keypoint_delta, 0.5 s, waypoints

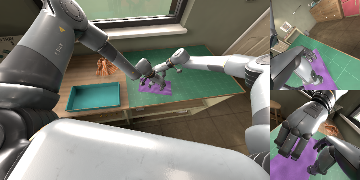R 170 562 431, -1 100 -9, -99 1 14, 60, tips 17 9 124, 27 85 125, 6 85 124, -16 85 121. L 150 561 344, 1 100 6, -99 0 14, 60, tips 17 -8 124, 27 -85 125, 6 -85 125, -16 -85 121. Base. Head 10 60. Camera 1416, 0 87 50, 100 0 0

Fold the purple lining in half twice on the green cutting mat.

R500533495501503506492500507t500499500i500500500r500500500 L504534503504501496495500497t500500500i500500500m500500500r500500500 B500500500 E499500
